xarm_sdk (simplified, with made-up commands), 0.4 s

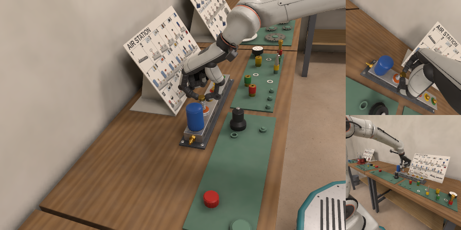R 665 65 83, 0 0 -100, 100 1 0, 8, tips 24 45 154, 25 85 156, 9 64 89, -14 61 80, -31 59 72. Base. Camera 396 801 598, 38 -72 -58, -92 -37 -13
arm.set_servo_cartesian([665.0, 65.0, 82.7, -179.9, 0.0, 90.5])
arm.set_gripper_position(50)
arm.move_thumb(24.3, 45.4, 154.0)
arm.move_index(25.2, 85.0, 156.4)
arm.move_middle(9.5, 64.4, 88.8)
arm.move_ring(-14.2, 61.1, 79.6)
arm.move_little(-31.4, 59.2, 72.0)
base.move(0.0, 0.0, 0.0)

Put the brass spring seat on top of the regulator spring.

arm.set_servo_cartesian([664.9, 65.1, 75.5, -180.0, 0.0, 90.5])
arm.set_gripper_position(0)
arm.move_thumb(25.1, 51.1, 151.9)
arm.move_index(26.1, 77.2, 152.7)
arm.move_middle(9.5, 64.4, 88.7)
arm.move_ring(-14.4, 61.4, 79.5)
arm.move_little(-30.9, 59.2, 71.9)
base.move(-0.2, -0.2, 0.0)
